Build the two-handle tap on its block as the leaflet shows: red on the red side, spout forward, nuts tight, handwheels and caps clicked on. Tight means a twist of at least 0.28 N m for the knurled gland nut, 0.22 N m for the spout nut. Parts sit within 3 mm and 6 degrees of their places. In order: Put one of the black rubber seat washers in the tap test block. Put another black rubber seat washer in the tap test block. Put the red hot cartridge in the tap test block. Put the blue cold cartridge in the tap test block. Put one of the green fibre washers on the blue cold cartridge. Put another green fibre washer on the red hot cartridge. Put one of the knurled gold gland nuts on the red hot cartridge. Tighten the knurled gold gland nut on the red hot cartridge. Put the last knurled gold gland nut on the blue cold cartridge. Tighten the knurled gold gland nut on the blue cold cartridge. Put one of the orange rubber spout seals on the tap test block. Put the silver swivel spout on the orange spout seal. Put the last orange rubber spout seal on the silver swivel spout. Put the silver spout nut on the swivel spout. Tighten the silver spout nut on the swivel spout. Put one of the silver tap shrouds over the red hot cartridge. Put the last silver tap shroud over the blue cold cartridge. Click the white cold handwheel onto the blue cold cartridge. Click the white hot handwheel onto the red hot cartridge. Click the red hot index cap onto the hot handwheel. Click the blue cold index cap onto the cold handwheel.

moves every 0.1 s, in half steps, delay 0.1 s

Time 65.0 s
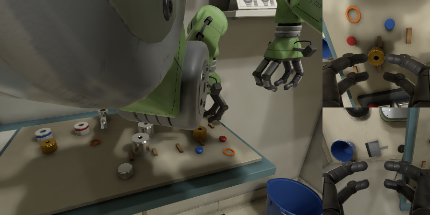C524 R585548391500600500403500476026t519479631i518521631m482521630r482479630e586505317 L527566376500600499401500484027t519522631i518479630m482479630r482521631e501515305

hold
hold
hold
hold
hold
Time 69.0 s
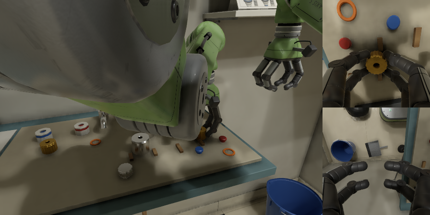C524 R585548391500600500403500476026t519479631i518521631m482521630r482479630e586505317 L526574377500600499401500483022t519519647i518481647m482481647r482519647e501519305

Lt500489495i500519493m500518493r500482493
Lt500489495i500519492m500518492r500482492
Lt500492496i500514494m500514494r500486494
L500494498t499493497i500512495m500512495r500487495
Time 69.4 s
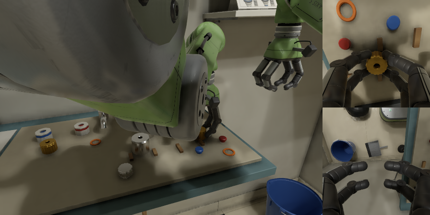C524 R585548391500600500403500476026t519479631i518521631m482521630r482479630e586505317 L526575376500600499401500483017t519517646i518484646m482484646r482517646e501519305

L500488498t499492497i500513495r500486495
L500480498t499490496i500516494m500515494r500483493
L500474500502496500500t500489496i500517493m500517493r500481492
L499470506500486500500
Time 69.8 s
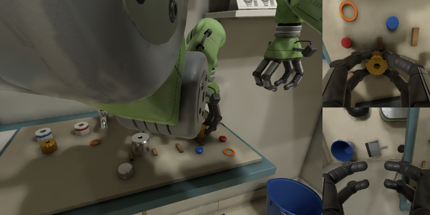C524 R585548391500600500403500476026t519479631i518521631m482521630r482479630e586505317 L527572376500600499401500483017t519517646i518484646m482484646r482517646e501518305

L495470513500474500500t500487495i500520491m500520491r500479491
L494470521500462500500t499485494i500522490m500522490r500477490
L496470524500454500500t499484493i500524488m500524489r500475488
L495470528500446500500m500523489e505482527
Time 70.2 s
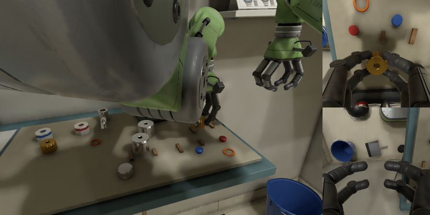C524 R585548391500600500403500476026t519479631i518521631m482521630r482479630e586505317 L526566380500600499408500462016t519516646i518484646m482485646r482517646e501515307

L494472531500438500500t499485494i500523489m500522490r500476489e504480531
L493474535500428500500t499486494e506476536
L494470542502422500500
L494470546502414500500
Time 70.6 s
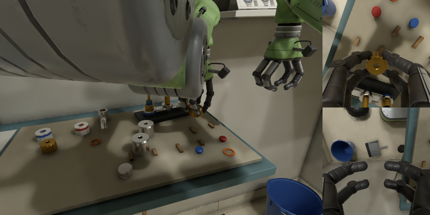C524 R585548391500600500403500476026t519479631i518521631m482521630r482479630e586505317 L525560387500600499436500423016t519516646i518485646m482485646r482517646e502510314

R498498498 L493470548502408500500
L491470547502404500500
L493468548502404500500
L493470548502404500500
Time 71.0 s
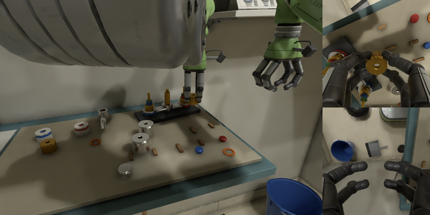C524 R585548391500600500403500476026t519479631i518521631m482521630r482479630e586505317 L524554398500600500499500400016t519516646i518485646m482485646r482517646e504502323

L491470547502404498500
L491472547502402498500e502460545
L496474546502402500500e504462545
L496476544502406500500
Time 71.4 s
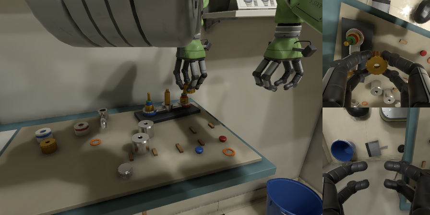C524 R585548391500600500403500476026t519479631i518521631m482521630r482479630e586505316 L523549409500600500565500424016t519516646i518485646m482485646r482517646e504492333

L492476543502410500500
L492480541502418500500e501466541
L493484537502428500500
L494490531502438500500
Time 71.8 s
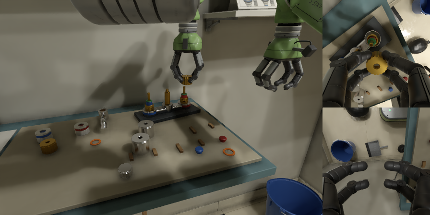C524 R585548391500600500403500476026t519479631i518521631m482521630r482479630e586505316 L521545419499600500598501478016t519516646i518485646m482485646r482517646e505483342

L495490526502448498500
L497500516502462498500
L496506509502474500500
L495510505502486500500
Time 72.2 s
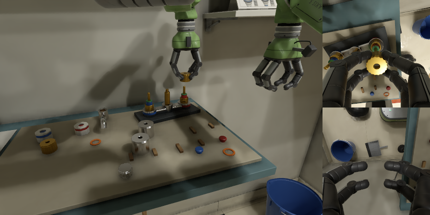C524 R585548391500600500403500476026t519479631i518521631m482521630r482479630e586506316 L521544424500600500599500513016t519516646i518485646m482485646r482517646e505477348

L498510502
L498506498
hold
hold
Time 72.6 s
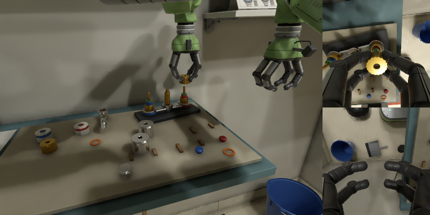C524 R585548391500600500403500476026t519479631i518521631m482521630r482479630e586506316 L520547425500600501599500517016t519516646i518485646m482485646r482517646e505478349

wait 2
L497502495500498500500
L497510495500496500500e500510502
Re499500504 L497516495500494500500e500520502
Re500496502 L499520496e500520502
